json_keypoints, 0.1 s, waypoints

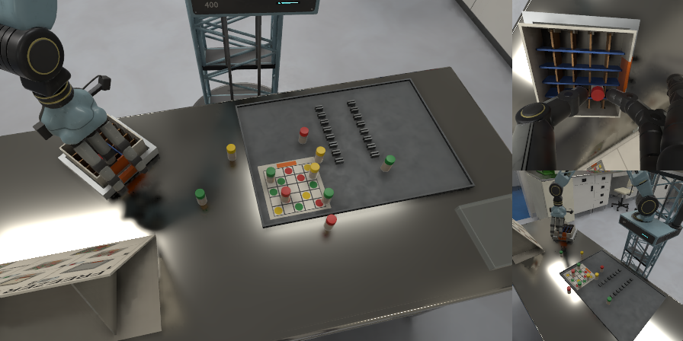R 589 -303 950, 2 2 -100, 64 77 3, 26, tips 0 -26 175, 30 105 172, 0 23 177, -30 103 173. Camera 1022 31 1583, -51 2 -86, 4 100 0
{"arm": {"points": [585.8, -306.3, 1069.8, 573.9, -321.3, 949.1, 603.2, -285.7, 950.7], "thumb": [0.0, -26.2, 174.9], "index": [30.3, 104.7, 171.8], "middle": [0.0, 23.2, 177.3], "ring": [-30.3, 102.9, 172.6]}}

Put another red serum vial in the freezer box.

{"arm": {"points": [585.1, -306.5, 1090.6, 571.5, -322.4, 969.7, 604.3, -282.5, 971.8], "thumb": [0.0, -27.8, 175.5], "index": [30.3, 118.7, 161.8], "middle": [0.0, 26.7, 178.1], "ring": [-30.3, 118.9, 161.6]}}
